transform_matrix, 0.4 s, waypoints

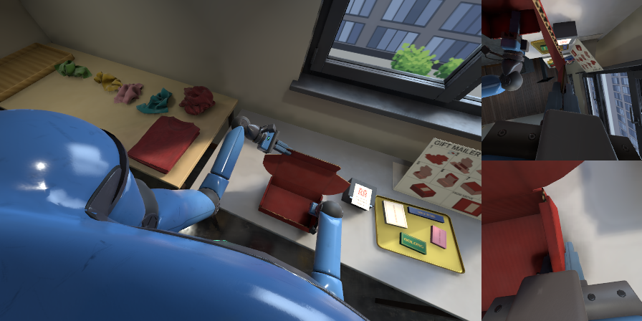R 475 -183 783, 28 0 -96, 1 -100 1, 13. L 570 41 1040, 15 -90 -42, 94 0 34, 6. Base. Camera 88 30 1662, 48 23 -84, 43 -90 0
right matrix: 0.960 0.014 0.281 0.475 0.016 -1.000 -0.005 -0.183 0.281 0.009 -0.960 0.783; gripper: 0.013
left matrix: 0.306 0.940 0.154 0.570 0.443 0.003 -0.897 0.041 -0.843 0.342 -0.415 1.040; gripper: 0.006
base: 0.000 0.000 0.000

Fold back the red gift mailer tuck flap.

right matrix: 0.960 0.011 0.279 0.475 0.014 -1.000 -0.010 -0.184 0.279 0.014 -0.960 0.772; gripper: 0.000
left matrix: 0.507 0.823 0.258 0.562 0.441 0.010 -0.897 0.040 -0.741 0.568 -0.358 1.032; gripper: 0.000
base: 0.000 0.000 -0.001
